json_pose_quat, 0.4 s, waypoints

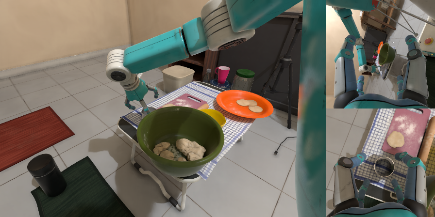R 584 -410 353, 16 -51 -85, -87 34 -37, 84, tips 0 -49 123, 48 0 123, 0 48 123, -49 0 123. L 331 90 553, -32 -93 -18, -85 36 -37, 126, tips 0 73 123, 73 0 123, 0 -73 123, -73 0 123. Head -46 34. Camera 145 -63 697, 58 -59 -56, -72 -70 0
{"right": {"position": [0.584, -0.410, 0.353], "rotation": [0.068, 0.508, -0.815, 0.269], "gripper": 0.084, "thumb": [0.000, -0.049, 0.123], "index": [0.048, 0.000, 0.123], "middle": [0.000, 0.048, 0.123], "ring": [-0.049, 0.000, 0.123]}, "left": {"position": [0.331, 0.090, 0.553], "rotation": [0.441, 0.319, -0.699, 0.465], "gripper": 0.126, "thumb": [0.000, 0.073, 0.123], "index": [0.073, 0.000, 0.123], "middle": [0.000, -0.073, 0.123], "ring": [-0.073, 0.000, 0.123]}, "head": [-0.799, 0.596]}

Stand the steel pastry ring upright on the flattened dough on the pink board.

{"right": {"position": [0.574, -0.421, 0.296], "rotation": [0.058, 0.517, -0.827, 0.215], "index": [0.049, 0.000, 0.123], "middle": [0.000, 0.049, 0.123]}, "head": [-0.801, 0.596]}
